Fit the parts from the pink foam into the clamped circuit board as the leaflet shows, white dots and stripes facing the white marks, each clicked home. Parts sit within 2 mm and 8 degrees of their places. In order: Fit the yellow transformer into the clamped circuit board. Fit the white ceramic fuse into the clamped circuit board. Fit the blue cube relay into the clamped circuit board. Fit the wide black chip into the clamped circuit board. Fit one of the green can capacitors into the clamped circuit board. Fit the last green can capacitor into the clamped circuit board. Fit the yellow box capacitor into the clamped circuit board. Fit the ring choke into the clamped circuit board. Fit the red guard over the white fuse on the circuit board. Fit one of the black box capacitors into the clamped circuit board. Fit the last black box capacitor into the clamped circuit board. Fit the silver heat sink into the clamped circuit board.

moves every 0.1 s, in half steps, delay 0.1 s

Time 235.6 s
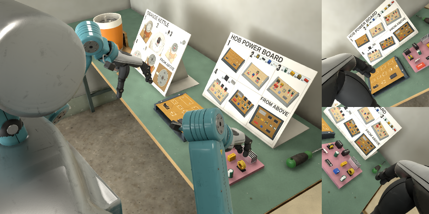C537 R529648383500600500576500565096t515488623i521606624m504606625e513650314 L468628448500600500424500435096t515512623i521394624m504394625e402634435

hold
B501502500
B503508498
B506515496
B509523495
B512530493
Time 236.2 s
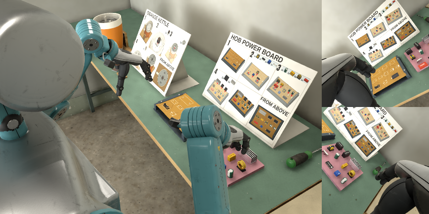C537 R528648386500600500577500564096t515488623i521606624m504606625e512650317 L467628452500600500423500436096t515512623i521394624m504394625e401634439

B514537491
B516543490
B519548489
B521553487
B523557486
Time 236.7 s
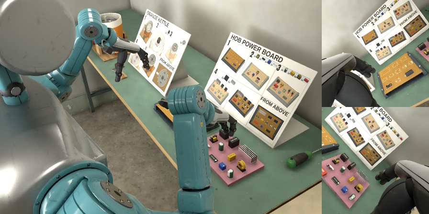C537 R523648406500600500579500561096t515488623i521606624m504606625e504650336 L464628474500600500421500439096t515512623i521394624m504394625e398634462

B524560486
B525562486
B525563485
B525564485
B525564485
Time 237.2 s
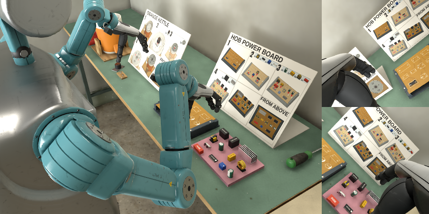C537 R516648436500600500582500557096t515488623i521606624m504606625e494650367 L462628507500600500418500443096t515512623i521394624m504394625e395634498

B525563485
B524560485
B523557486
B521554488
B519549489
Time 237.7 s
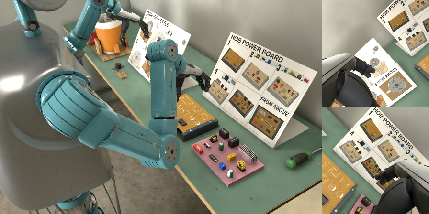C537 R511648465500600500585500552096t515488623i521606624m504606625e485650398 L461628539500600500415500448096t515512623i521394624m504394625e394634535

B517544489
B515538491
B513531493
B510524494
B506517496
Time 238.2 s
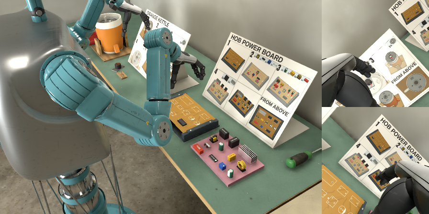C537 R509648485500600500587500549096t515488623i521606624m504606625e480650420 L461629561500600500413500451096t515512623i521394624m504394625e394634560

B503510498
hold
hold
hold
hold
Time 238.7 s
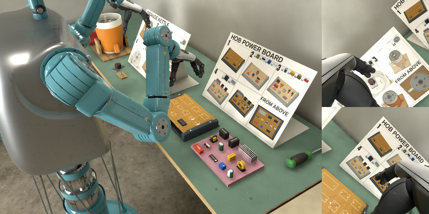C537 R509648487500600500587500549096t515488623i521606624m504606625e479650424 L461628563500600500412500452096t515512623i521394624m504394625e394634565

hold
hold
Ri498500500m500487500
Ri496500500m500461491
Ri495500500m501444468
